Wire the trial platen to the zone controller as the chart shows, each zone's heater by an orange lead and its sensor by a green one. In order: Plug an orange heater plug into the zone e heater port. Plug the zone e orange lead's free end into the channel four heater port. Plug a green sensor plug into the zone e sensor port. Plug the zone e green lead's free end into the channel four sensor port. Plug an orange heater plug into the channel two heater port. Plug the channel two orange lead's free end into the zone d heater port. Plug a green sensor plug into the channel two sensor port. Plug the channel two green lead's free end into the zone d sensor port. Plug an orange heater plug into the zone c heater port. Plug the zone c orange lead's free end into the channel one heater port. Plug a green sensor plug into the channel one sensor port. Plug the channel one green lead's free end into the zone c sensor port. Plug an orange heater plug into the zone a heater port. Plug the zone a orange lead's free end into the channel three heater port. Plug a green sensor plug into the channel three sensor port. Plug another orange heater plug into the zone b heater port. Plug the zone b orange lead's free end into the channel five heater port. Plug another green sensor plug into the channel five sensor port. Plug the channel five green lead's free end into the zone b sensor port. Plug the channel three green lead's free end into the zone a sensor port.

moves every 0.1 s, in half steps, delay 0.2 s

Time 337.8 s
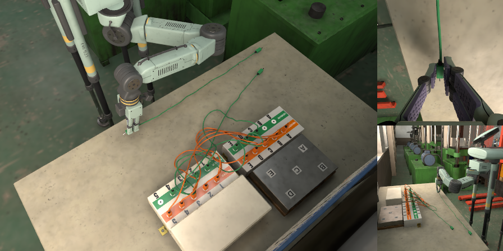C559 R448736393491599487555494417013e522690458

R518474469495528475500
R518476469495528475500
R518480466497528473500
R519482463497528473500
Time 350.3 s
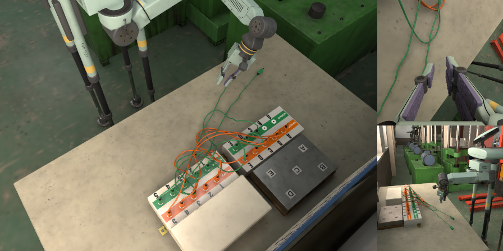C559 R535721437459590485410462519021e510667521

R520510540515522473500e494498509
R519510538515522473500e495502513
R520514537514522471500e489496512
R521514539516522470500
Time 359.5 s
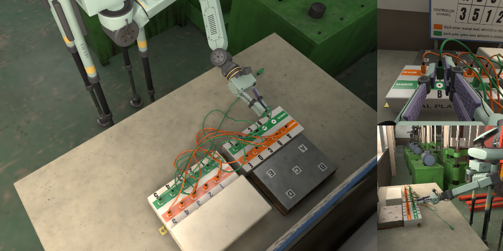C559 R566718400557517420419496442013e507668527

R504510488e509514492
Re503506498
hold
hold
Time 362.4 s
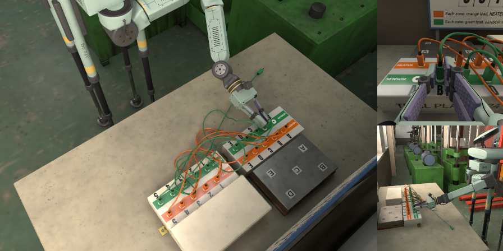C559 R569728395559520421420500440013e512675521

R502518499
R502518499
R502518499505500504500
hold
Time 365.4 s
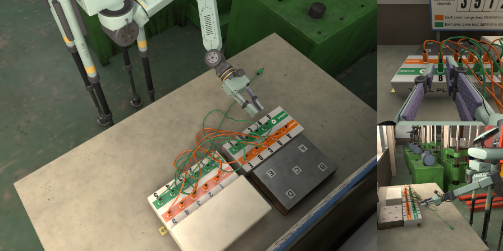C559 R561723405559521422420500440021e504669531

hold
hold
R500494507
R498488516501502497500
R500482524502508492500
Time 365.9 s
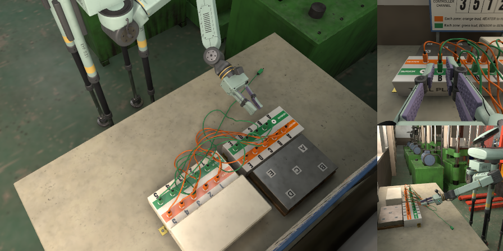C559 R560722406558521422420500440021e503668532

R500482529505514487500
R504486534508520480500
R505488533509526477500
R510494532510526476500
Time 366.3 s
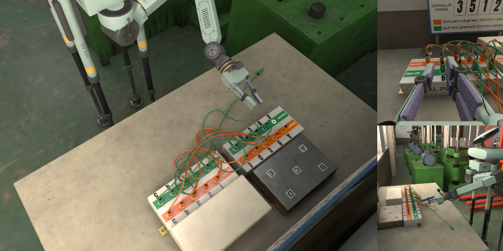C559 R560718411555519419417506445021e499669538

R510496532512526475500
R508498530512528475500
R510500532513528477500
R510502532513526477500
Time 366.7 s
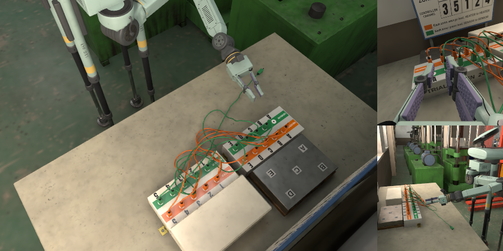C559 R562716417543517411411525462021e493687549

R508502533514526478500
R509500535517528482500
R512500535518528483500
R514502539520528484500
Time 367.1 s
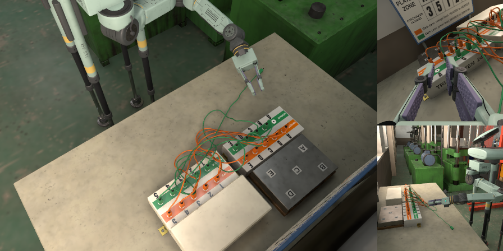C559 R564717424528521406411543483021e489710552

R515504540524528486500
R515504543525526490500
R516506545527524494500
R516508545531522496500
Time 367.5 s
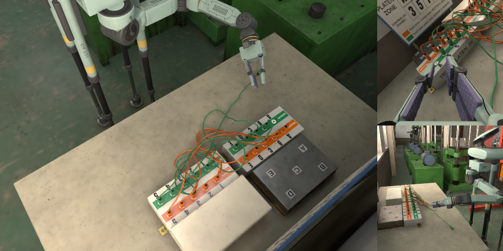C559 R567717433512532406416554508021e492713549

R516510542533520499500
R515508543534518501500
R515506543536514503500
R515506540537512501500
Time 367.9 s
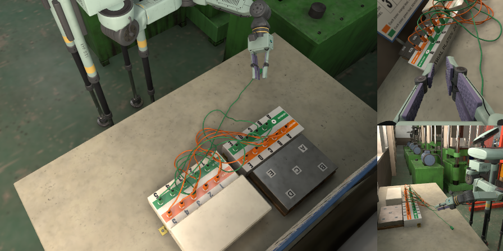C559 R570718443498551414421552533021e498703545

R513510537539510500500
R514512534539508500500
R511510534539504498500
R508510530538502496500e508438476
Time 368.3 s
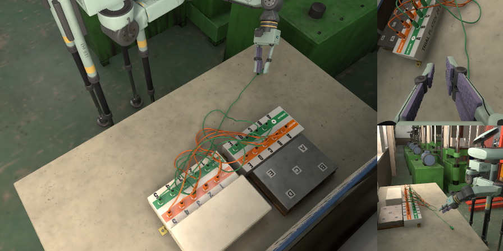C559 R573720451490571431425540552021e503690540

R508510530539502493500
R509510528538500491500
R506508527537498490500
R505508525537496490500
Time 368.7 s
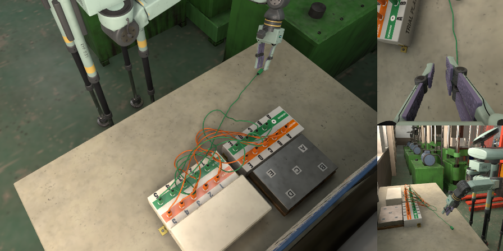C559 R575722458490588453427526564021e505678535

R508510526538496489500
R507510522537496487500
R505512521534494486500e500474483
R502512521534494486500e507496488
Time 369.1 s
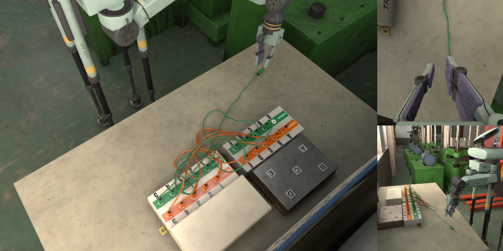C559 R577724464498598479427513567021e505669530

R503514519534494486500e510510491
R504518517530494487500e509504489
R502524513524494489500
R501524509514496493500
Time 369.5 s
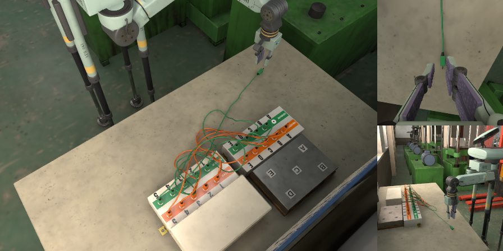C559 R577727468508600504425503566021e506666527

R499522503
hold
R500504500
hold
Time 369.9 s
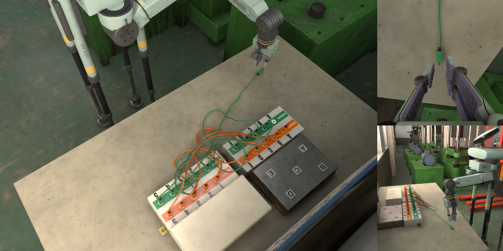C559 R578732470513598516423500564021e507666526

hold
R500506500
R500514500500502500500
R502528499500504500500
R502540499500504500500
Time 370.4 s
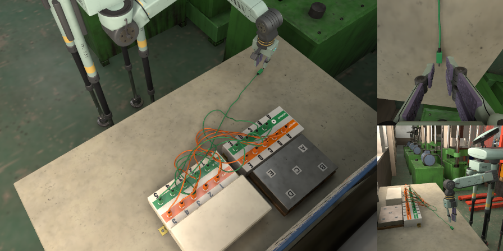C559 R578733470513598516424500564021e507667526

R503548498500504500500
R502548496
R501536497
R500520500
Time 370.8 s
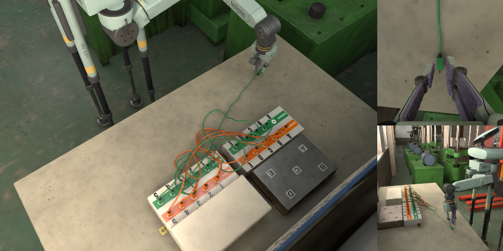C559 R578740470514598515425500566021e508670526

hold
hold
hold
hold
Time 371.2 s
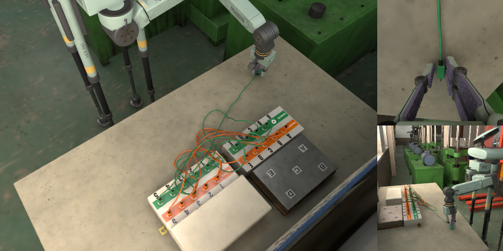C559 R578745470514598515426500567021e509673526

R497500499
hold
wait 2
R500500500500500500479
hold
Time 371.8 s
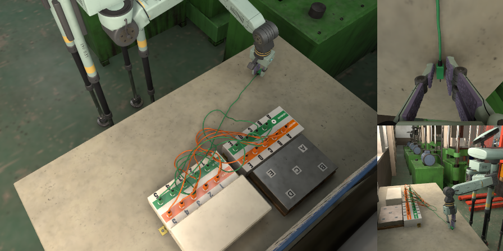C559 R578745470514598515426500567021e509673526

hold
hold
hold
hold
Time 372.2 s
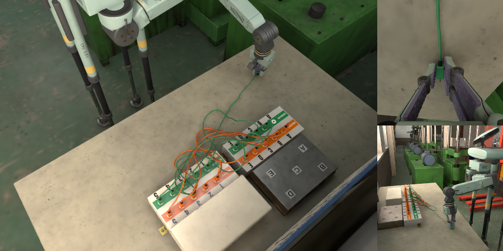C559 R578745470514598515426500567014e509673526

hold
hold
R500492500
R499480498499502503500
R496466493493504507500
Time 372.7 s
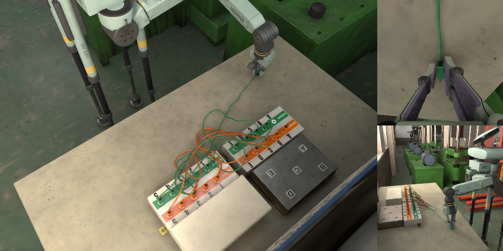C559 R578745470514598515426500567013e509673526

R491456487485504513500
R488454482477506520500
R487456480475508524500
R487464477474506525500
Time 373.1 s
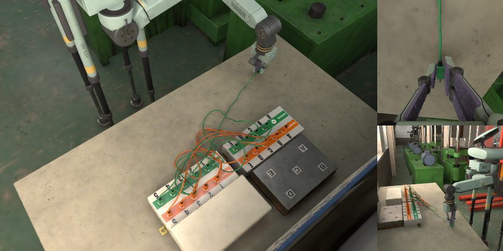C559 R577739468509599510427500568013e508671527

R487468477472504523500
R487472477474502525500
R487474477472500526500
R488474475472500526500
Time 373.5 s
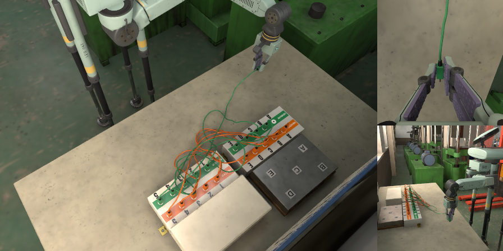C559 R574731464492599490430501571013e509675527

R489476476472498526500
R490478478474496525500
R488480479474494525500
R488482479474494525500
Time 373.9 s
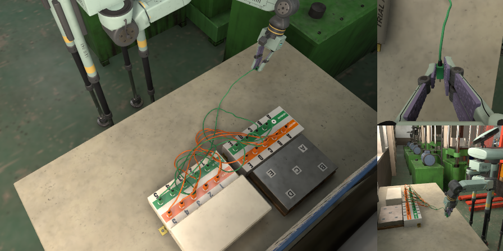C559 R571725459474592471429503571013e512680525

R490482478474492525500
R490482478476490526500
R490482478476490526500
R490484478475488527500
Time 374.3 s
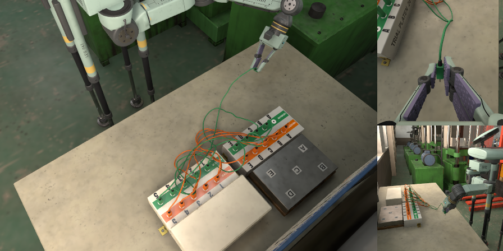C559 R569721454460578452425503567013e514687523

R493486478476486526500
R493484478476484526500
R493484476476484526500
R495486475476482526500
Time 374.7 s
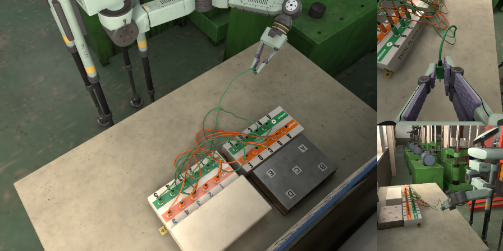C559 R567717449452560436420499560013e514694523

R496488476478482525500
R496488476480480523500e482536524
R496488476481478525500e480534528
R496490476481476525500
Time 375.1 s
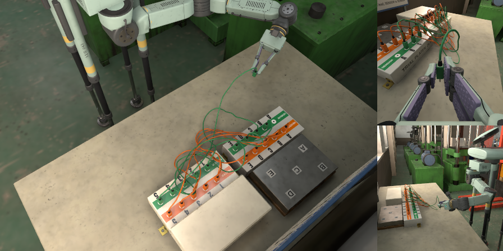C559 R566714444451539422414493550013e513703526

R498490475481476522500
R499490474483476521500
R499492474486474522500
R501492473486472522500
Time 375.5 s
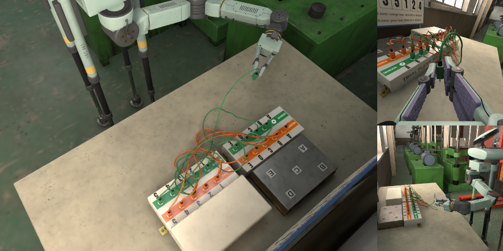C559 R565712439460520410408483537013e508711532

R501492473486470519500
R501496470488468518500
R503498472491468516500
R504498471495466513500
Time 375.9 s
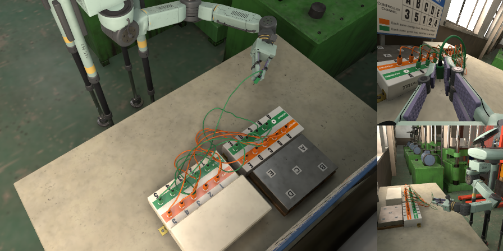C559 R565710433477505403406472520013e502719538

R505502468497464509500
R508504468501462504500
R512508468504462502500
R514510467509464499500
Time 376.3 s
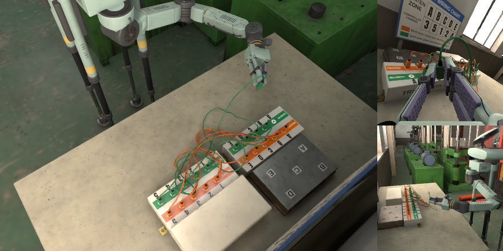C559 R566710426502499400407463499013e495724543

R514514467513466494500
R514514467518466490500
R515514468520470487500
R516516470523474484500
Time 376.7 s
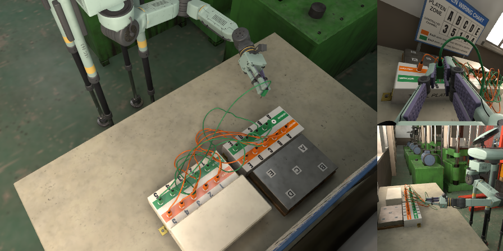C559 R569712419527504404411464473013e493716547

R516520470525476483500
R518522469525478480500
R519526468527482479500
R523530463524486482500
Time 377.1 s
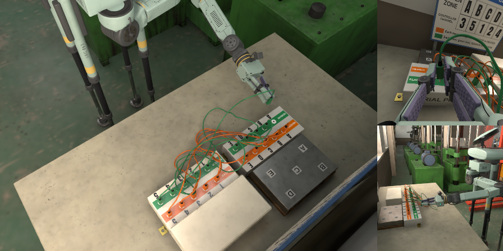C559 R572715413547514413415479451013e499690543

R523530463518490488500
R519524470510496493500
R511514481
R503508491
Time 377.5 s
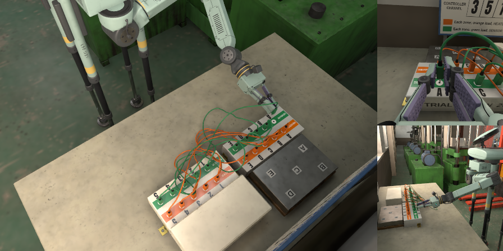C559 R576721405558520421420497441013e507670528

hold
hold
hold
hold
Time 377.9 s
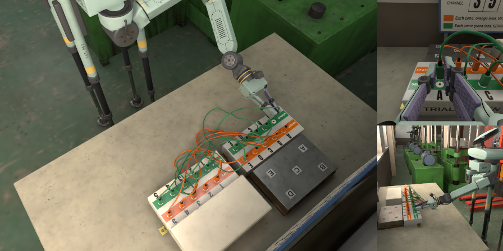C559 R578723403558521421420499440013e509670525

R502504499
R503508498
R502510499
R499510498
R499508498
R499508498
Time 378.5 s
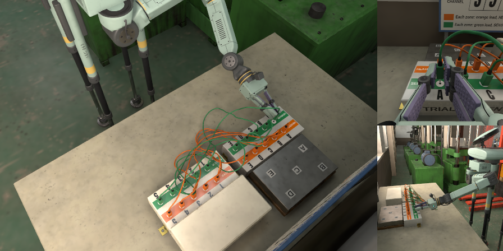C559 R578725402558521421420499440013e509672525

R500508500
R500506500
hold
R500504500
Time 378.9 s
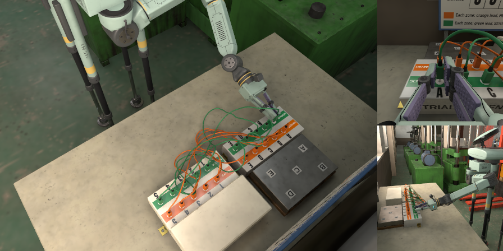C559 R578726402558521421420499440013e510673525

hold
hold
R498504501
R500508500503500501500
R500512500
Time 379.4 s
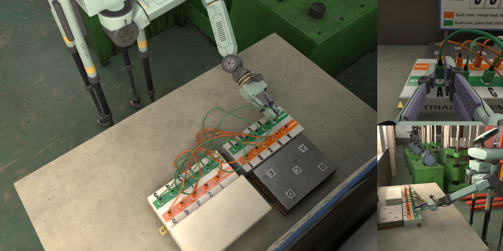C559 R578727402558520421420500440013e510674525

R501512502
R501512502501500502500
R500514500
R500518500
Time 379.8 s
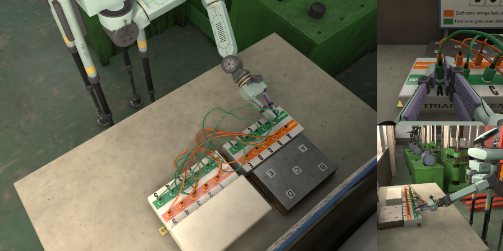C559 R578728402558521421420500440013e510674524

R500520500504500502500
R500520500505500504500
R500518500
R501520502
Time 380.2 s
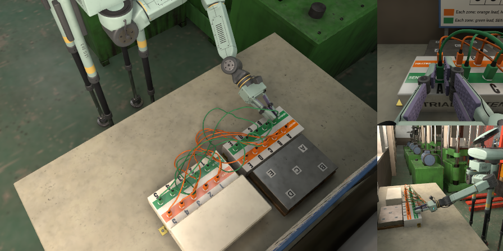C559 R578729402558521421420500440013e511676524

hold
hold
R501514502502500503500
R501508502501500502500
